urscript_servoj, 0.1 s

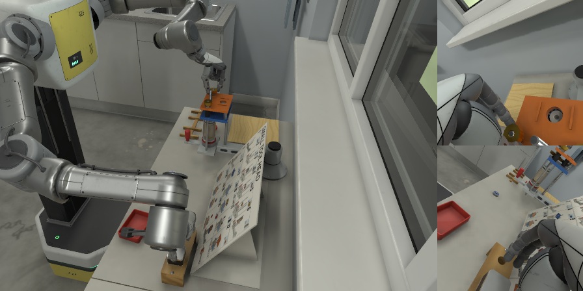R joints 40 58 -25 64 101 -94 -86, 619 -498 122, -1 -1 -100, -1 100 -1, 58, tips 13 14 134, 26 87 136, 7 88 136, -11 43 71. L joints 90 36 -82 117 69 -110 143, 596 41 288, 0 -1 -100, -70 -72 1, 11, tips 16 -32 134, 17 -70 135, 7 -49 68, -11 -47 60. Torso joints 729. Base. Camera 779 -954 816, -12 78 -61, 98 19 5
servoj([0.7066, 1.0209, -0.4419, 1.1200, 1.7651, -1.6324, -1.5094]) # right
rq_move(114) # right
set_thumb([0.013, 0.014, 0.134]) # right
set_index([0.026, 0.087, 0.136]) # right
set_middle([0.007, 0.088, 0.136]) # right
set_ring([-0.011, 0.043, 0.071]) # right
servoj([1.5703, 0.6204, -1.4365, 2.0470, 1.2037, -1.9139, 2.5019]) # left
rq_move(228) # left
set_thumb([0.016, -0.032, 0.134]) # left
set_index([0.017, -0.070, 0.135]) # left
set_middle([0.007, -0.049, 0.068]) # left
set_ring([-0.011, -0.047, 0.060]) # left
set_torso([0.729])
set_base([0.000, 0.000, 0.0000])

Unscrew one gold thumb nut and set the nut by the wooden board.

servoj([0.7046, 1.0245, -0.4405, 1.1289, 1.7673, -1.6325, -1.5031]) # right
set_middle([0.007, 0.087, 0.136]) # right
set_ring([-0.011, 0.044, 0.070]) # right
servoj([1.6728, 0.5809, -1.5101, 1.9605, 1.4031, -1.9116, 2.7191]) # left
rq_move(255) # left
set_thumb([0.016, -0.037, 0.133]) # left
set_index([0.017, -0.065, 0.134]) # left
set_ring([-0.011, -0.046, 0.061]) # left
set_torso([0.728])
set_base([0.000, 0.000, -0.0003])
